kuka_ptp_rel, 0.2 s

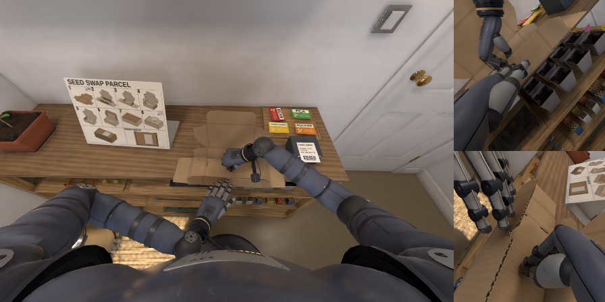R joints 29 26 -52 99 55 -62 -37, 450 -17 836, 12 0 -99, 12 99 1, 0, tips 11 46 123, 21 45 124, 4 52 125, -13 51 122, -28 53 110. L joints 40 33 -115 128 -28 -83 94, 281 29 824, 24 -10 -97, -89 38 -25, 30, tips 55 -104 74, 27 -144 97, 5 -154 99, -17 -144 97, -40 -123 85. Torso joints 767. Base. Head 0 56. Camera 118 0 1467, 56 0 -83, 0 -100 0

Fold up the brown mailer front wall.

L: PTP_REL {A1 1.27, A2 0.12, A3 1.67, A4 1.11, A5 4.85, A6 0.08, A7 -1.47}
L: GRIP(31.0)
L: SET_middle({middle_x -1.0, middle_y 0.3, middle_z 1.2})
